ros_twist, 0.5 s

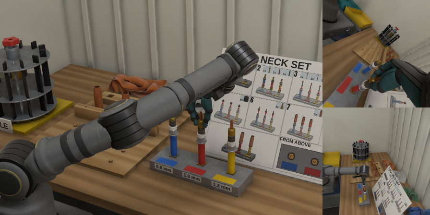R 449 -246 155, 0 0 -100, 17 98 0, 10, tips 13 28 105, 17 51 106, 4 51 105. Base. Camera -610 -789 792, 76 47 -45, 51 -86 -5

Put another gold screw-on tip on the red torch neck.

twist: {linear: {x: 0.002, y: 0.004, z: 0.000}, angular: {x: -0.01, y: 0.01, z: -1.75}}
gripper: {position: 0.000}
thumb: {thumb_x: 0.001, thumb_y: 0.006, thumb_z: -0.002}
index: {index_x: 0.001, index_y: -0.003, index_z: 0.000}
middle: {middle_x: 0.000, middle_y: 0.000, middle_z: 0.000}
cmd_vel: {linear: {x: 0.000, y: 0.000}, angular: {z: 0.000}}
